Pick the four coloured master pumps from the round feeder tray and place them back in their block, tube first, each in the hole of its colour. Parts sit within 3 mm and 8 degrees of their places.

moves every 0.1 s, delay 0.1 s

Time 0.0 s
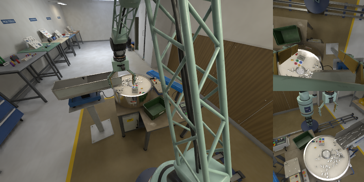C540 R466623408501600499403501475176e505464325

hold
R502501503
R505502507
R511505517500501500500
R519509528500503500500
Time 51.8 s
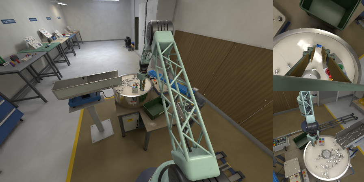C540 R515685476501600500437500422031e525521389

hold
hold
hold
hold
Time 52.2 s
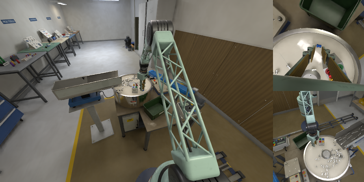C540 R515685476501600500437500422031e525521389

hold
hold
hold
R500499500
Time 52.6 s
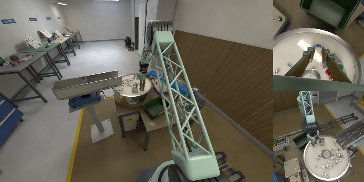C540 R515685476501600500437500422031e525521389

R500497500
R500494500
R500491500500501500495
R501489499500502500500
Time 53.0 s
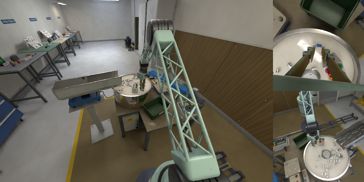C540 R515683476501600500437501422031e525520389

R501487499500504500500
R501486498500510501505
R500485497500518501514
R501486495501527501500
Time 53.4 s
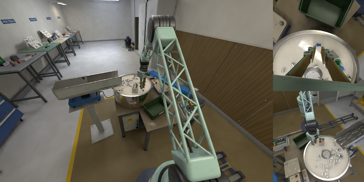C540 R515678476500600501428501430026e526516386

R501488494501534502500
R502488493501538502495
R503489493500539501500
R502495494500538501500
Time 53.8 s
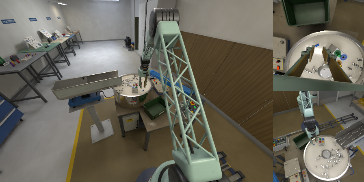C540 R516672473499600503403500474034e527510382

R502502498500538500500
R502508500500538499500
R501512501500537499500
R500513501501533499500
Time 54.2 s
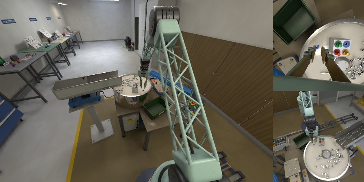C540 R517674472501600504405499531026e526509381

R500511500501528498500
R499508500501519498500
R500505500501511499500
R500502500
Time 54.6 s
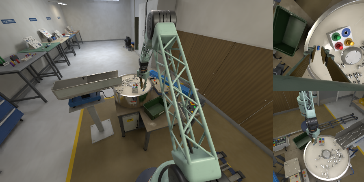C540 R516678472504600504422501563026e524512383

R500501500
hold
hold
R500500500
hold
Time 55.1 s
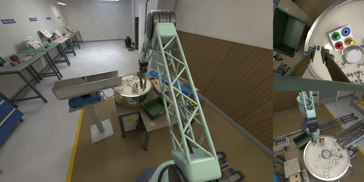C540 R516678472504600504424500564026e524512383

R500501500
R500505500500499500500
R500510500500497500500
R500515500500496500500
R501516500
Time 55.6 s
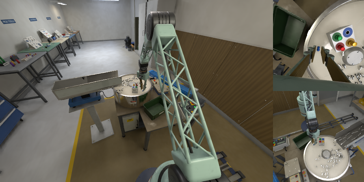C540 R516681472504600504422500562026e524513384

R501514500
R500511500
R500506500
R500503500
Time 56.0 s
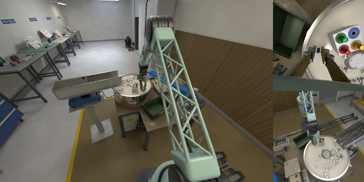C540 R517687472504600504421501561026e524517386

hold
R500500500500500500486
hold
hold
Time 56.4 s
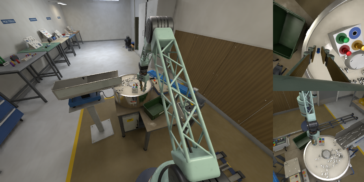C540 R517687472504600504421500561023e524517387

hold
hold
hold
hold
